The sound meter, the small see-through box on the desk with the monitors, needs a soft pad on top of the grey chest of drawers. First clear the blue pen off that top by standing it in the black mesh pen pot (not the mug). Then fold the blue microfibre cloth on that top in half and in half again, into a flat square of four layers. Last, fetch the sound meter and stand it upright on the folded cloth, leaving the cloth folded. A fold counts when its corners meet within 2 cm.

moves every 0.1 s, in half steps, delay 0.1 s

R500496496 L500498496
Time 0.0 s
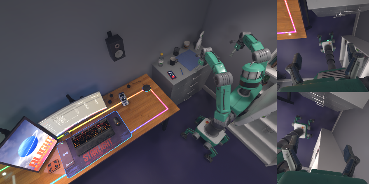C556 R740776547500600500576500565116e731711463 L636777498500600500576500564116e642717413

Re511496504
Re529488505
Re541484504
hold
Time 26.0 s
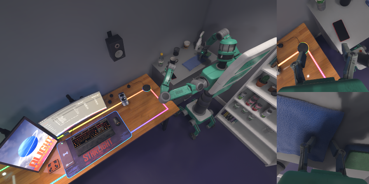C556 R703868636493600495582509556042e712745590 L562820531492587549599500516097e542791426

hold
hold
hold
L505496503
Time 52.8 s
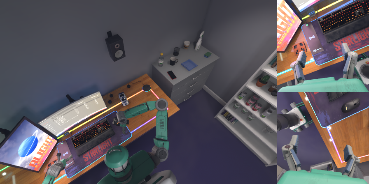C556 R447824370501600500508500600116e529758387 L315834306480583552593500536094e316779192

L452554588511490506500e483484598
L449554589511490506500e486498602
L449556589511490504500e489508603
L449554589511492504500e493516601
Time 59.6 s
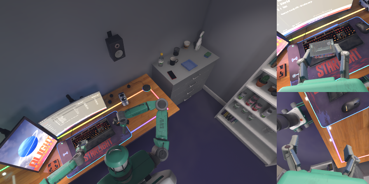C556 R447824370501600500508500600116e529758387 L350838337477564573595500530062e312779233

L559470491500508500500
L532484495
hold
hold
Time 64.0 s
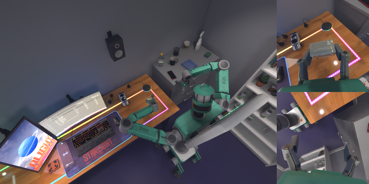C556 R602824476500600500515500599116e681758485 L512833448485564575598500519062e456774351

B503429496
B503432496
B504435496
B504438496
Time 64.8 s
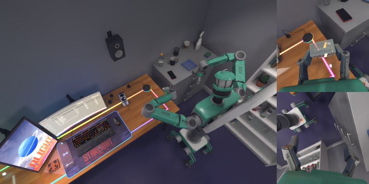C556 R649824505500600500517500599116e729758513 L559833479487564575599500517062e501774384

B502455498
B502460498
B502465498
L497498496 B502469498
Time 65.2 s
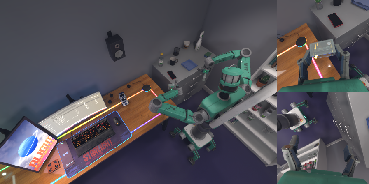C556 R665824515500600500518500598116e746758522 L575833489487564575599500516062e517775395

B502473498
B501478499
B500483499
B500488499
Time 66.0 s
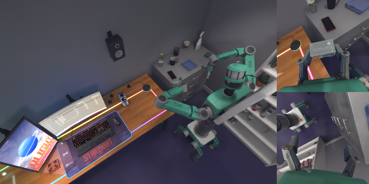C556 R676824522500600500518500598116e759758530 L586833497488564576599500516062e529775404

B524469500
B531459500
B536452500
B538450500
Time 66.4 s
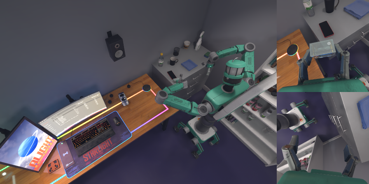C556 R682824537501600500518500598116e766759542 L592833512489564576599499515062e535774418

B537452500
B533458499
B527467499
B519478500
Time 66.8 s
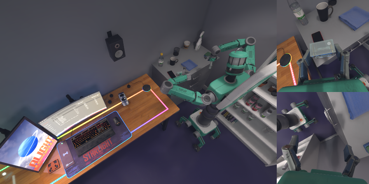C556 R695824560500600499519501598116e777758565 L604833535488565575599501515062e546774440

B509489500
hold
hold
hold
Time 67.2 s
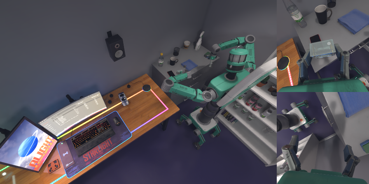C556 R696824564500600500519500598116e778758572 L605833539488564576599500516062e548775446

hold
hold
hold
hold
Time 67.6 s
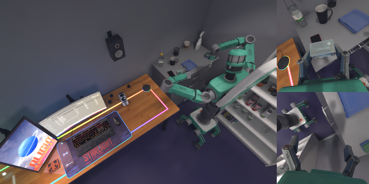C556 R695824564501600500519500598116e779758572 L605833539488564576599500515062e548775447

hold
hold
L512498511
L526500528
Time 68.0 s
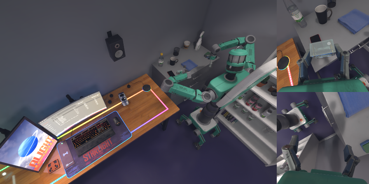C556 R696824564500600500519500598116e779758572 L605833540488564576599500516062e549774447

L542500548500502500500
L555502562
L566502572500502500500
L571502579502504501500
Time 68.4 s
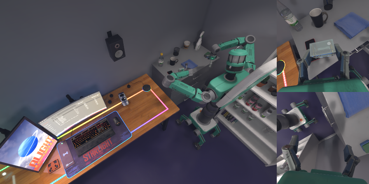C556 R695824564501600500519500598116e779758572 L614834550489565576599500515062e554773460

L571502582
L572502580500504500500e560510583
L571502579
L571502579503504499500
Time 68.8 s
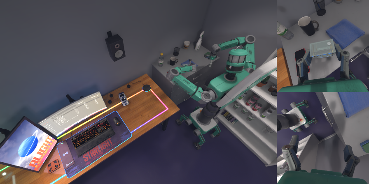C556 R696824564501600500519500598116e779758572 L628835568490565575599500512062e566773479

L571502579503504499500
L570504581
L568506580502504501500e575524559
L567512578e577534555
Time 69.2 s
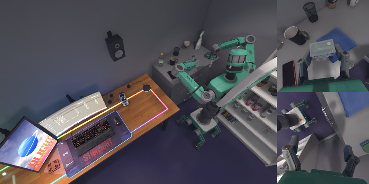C556 R696824564500600500519500598116e779758572 L643837586492565576599500511062e581775494

L558526568
L546544553501502498500
L525564530
L507572508
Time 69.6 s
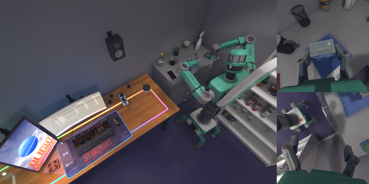C556 R696824564500600500519500598116e779758572 L654845599493565576600500509062e596782504

L496558498
L496534495
L496516495
L497508496
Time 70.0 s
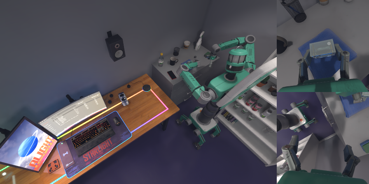C556 R696824564500600500519500598116e779758572 L654856600494564576600500509062e598790506

L499502497
hold
hold
hold
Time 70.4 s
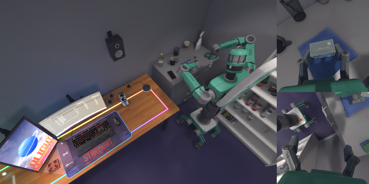C556 R696824564500600500519500598116e779758572 L654857600494564576600500509062e598791506

hold
L499498497500500500530
hold
hold
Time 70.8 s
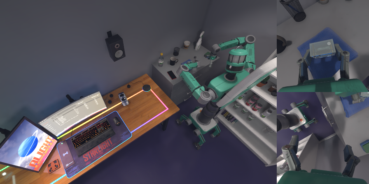C556 R696824564500600500519500598116e779758572 L654857600494564576600500509062e598791506

hold
hold
hold
L499490490e495504497
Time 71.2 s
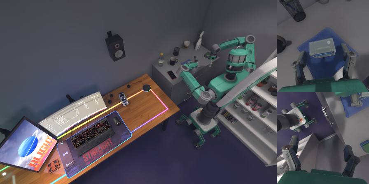C556 R696824564500600500519500598116e779758572 L654857600494564576600500509092e599791506

L499480481e489498496
L499468468
L502452458
L504446443
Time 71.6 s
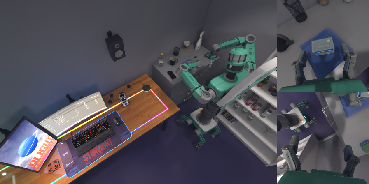C556 R696824564500600500519500598116e779757572 L655852596494564576600500509092e596789505

L504424434
L503414427
L504412425e474442472
L505420432e478454474
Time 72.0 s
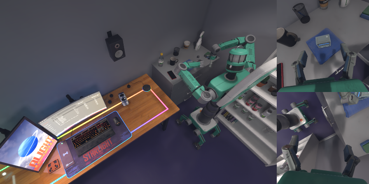C556 R696824564500600500519500598116e779757572 L656838582494564577600500508092e590778501

L502438446e486460479
L500456466e493470487
L500480484
hold
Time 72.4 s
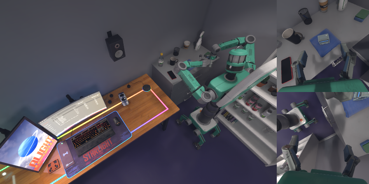C556 R696824564500600500519500598116e779758572 L656827574494564576600500508092e587769496

hold
hold
hold
hold
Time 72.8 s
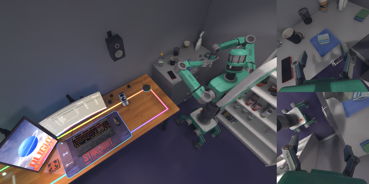C556 R696824564500600500519500598116e779758572 L657827573494564576600500509092e587769496

hold
hold
hold
hold
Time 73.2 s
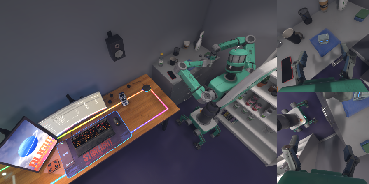C556 R696824564500600500519500598116e779758572 L657827573494564576600500509092e587769496

hold
hold
hold
hold
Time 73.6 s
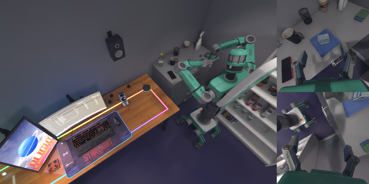C556 R696824564500600500519500598116e779758572 L657827573494564576600500509092e587769496

hold
hold
hold
hold
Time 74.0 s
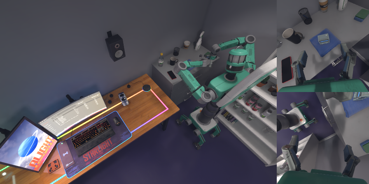C556 R696824564500600500519500598116e779758572 L657827573494564576600500509092e587769496

done
